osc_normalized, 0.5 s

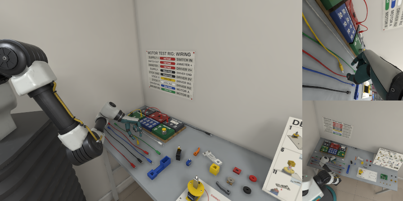R 239 -469 55, -49 -23 -84, 44 -90 -1, 18, tips 15 24 124, 15 69 126, 6 44 74, -10 40 66, -21 39 60. Base. Camera -459 -511 580, 91 -7 -41, -11 -99 -7

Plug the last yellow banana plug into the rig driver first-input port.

[0.031, 0.004, 0.002, -0.121, 0.352, -0.398, 0.63, 0.000, 0.000, 0.000, 0.000, 0.000, 0.000, 0.000, 0.000, 0.000, 0.000, 0.000, 0.000, 0.000, 0.000, 0.000, 0.000, 0.000, 0.000]
